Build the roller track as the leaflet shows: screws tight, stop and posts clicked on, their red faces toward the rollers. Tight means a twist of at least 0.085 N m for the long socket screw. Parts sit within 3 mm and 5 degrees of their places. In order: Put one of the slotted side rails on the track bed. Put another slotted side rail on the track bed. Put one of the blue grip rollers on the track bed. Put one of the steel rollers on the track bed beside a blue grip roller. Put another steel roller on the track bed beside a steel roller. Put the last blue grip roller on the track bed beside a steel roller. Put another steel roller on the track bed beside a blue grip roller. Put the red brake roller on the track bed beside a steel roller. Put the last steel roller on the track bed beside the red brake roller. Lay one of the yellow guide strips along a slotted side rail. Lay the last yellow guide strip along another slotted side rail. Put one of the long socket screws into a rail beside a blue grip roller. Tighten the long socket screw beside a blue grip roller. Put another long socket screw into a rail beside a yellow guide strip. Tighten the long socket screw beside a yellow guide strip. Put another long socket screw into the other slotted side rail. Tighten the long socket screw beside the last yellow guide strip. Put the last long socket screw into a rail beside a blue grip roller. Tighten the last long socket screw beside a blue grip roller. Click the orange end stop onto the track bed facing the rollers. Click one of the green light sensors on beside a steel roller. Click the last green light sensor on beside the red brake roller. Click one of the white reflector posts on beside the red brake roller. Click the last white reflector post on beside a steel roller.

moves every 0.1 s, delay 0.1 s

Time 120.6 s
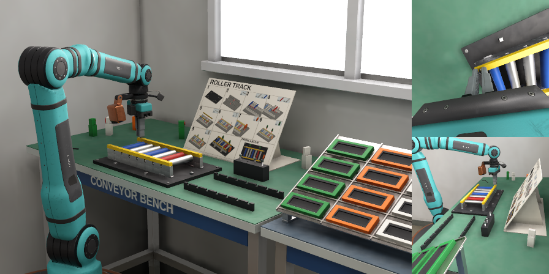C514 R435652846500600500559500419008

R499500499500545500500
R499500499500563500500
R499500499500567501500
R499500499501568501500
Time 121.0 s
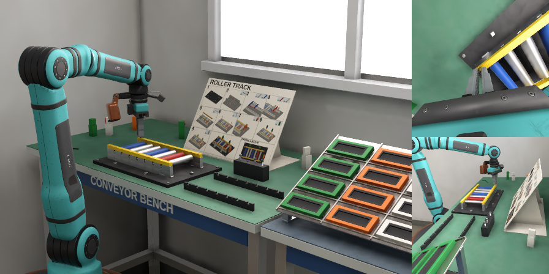C514 R435652846501600500522500402008

R499500499501568500500
R499500499501568500500
R499500499500569500500
R499500499501569500500
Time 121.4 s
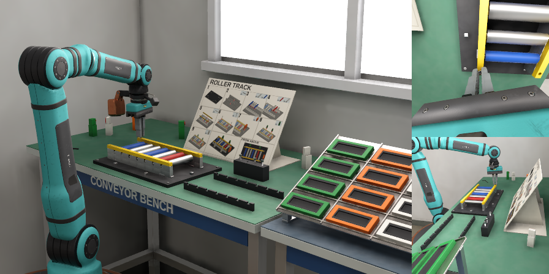C514 R435652845500600500453500412008

R499500499500569500500
R499500499501568500500
R499500499500568500500
R500500499501568500500
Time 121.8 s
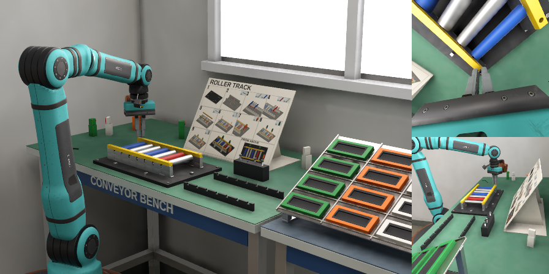C514 R435652845500600500401500484008

R500500499500568500500
R500500499500569500500
R500500499500569500500
R500500499500569499500
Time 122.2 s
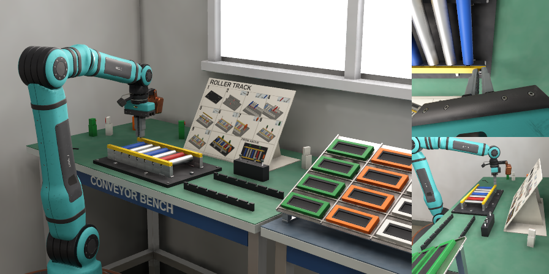C514 R435652845499600500420499560008

R500500499500568499500
R500500499499568500500
R500500499500568500500
R500500499500568500500
